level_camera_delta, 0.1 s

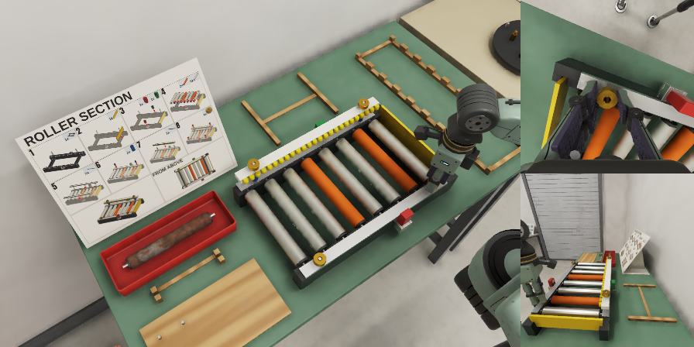R 386 864 539, 0 100 0, -58 0 -81, 26. Base. Camera 1815, -1 84 55, 100 2 0

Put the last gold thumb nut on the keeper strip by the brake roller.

R500506501500500500490 B500500500
